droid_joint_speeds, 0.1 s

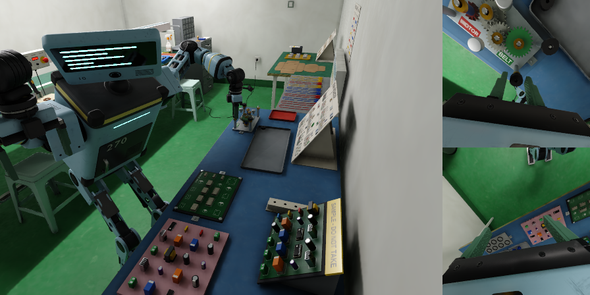R joints 29 123 32 104 130 -105 30, 378 -395 345, 0 0 -100, 0 100 0, 110. L joints 73 120 -53 120 -74 73 50, 290 552 91, 0 -1 -100, 71 -71 0, 36. Torso joints 330. Base. Camera 1027 -575 682, -51 69 -51, 81 59 -2

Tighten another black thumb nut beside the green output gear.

[0.00, 0.00, 0.00, 0.00, 0.00, 0.00, 0.00, 0.00, -0.23, 0.14, 0.08, 0.04, 0.09, -0.22, 1.88, 0.67, 0.000, 0.000, 0.000, 0.00]
